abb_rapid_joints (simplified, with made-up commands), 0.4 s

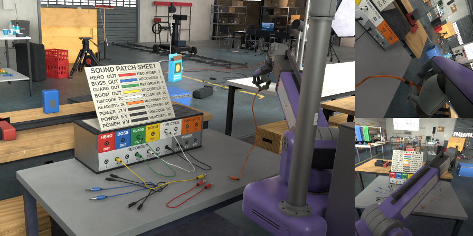R joints 32 112 107 9 -73 -41, 626 -327 383, 2 -31 -95, 100 6 0, 0, tips 18 38 104, 19 57 104, 7 33 70, -8 29 64, -17 31 57. Torso joints 654. Base. Camera -677 968 751, 81 -52 -28, -53 -85 4
MoveAbsJ [31.8,112.5,107.0,8.5,-72.7,-40.9], v10, fine, tool0;
g_MoveTo 0.0;
Set_thumb [18.1,38.4,103.6];
Set_index [19.1,56.8,103.7];
Set_middle [6.9,32.7,69.9];
Set_ring [-7.5,29.0,64.1];
Set_little [-16.7,31.1,56.8];
Set_torso [654.5];
Set_base [0.0,0.0,0.0];

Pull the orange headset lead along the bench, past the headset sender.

MoveAbsJ [31.6,112.5,107.1,8.4,-72.7,-40.8], v10, fine, tool0;
Set_thumb [20.5,54.4,90.7];
Set_index [23.0,41.7,93.2];
Set_middle [6.8,32.8,70.4];
Set_ring [-7.8,29.4,62.7];
Set_little [-16.7,31.1,58.3];
Set_base [-0.1,-0.1,0.0];
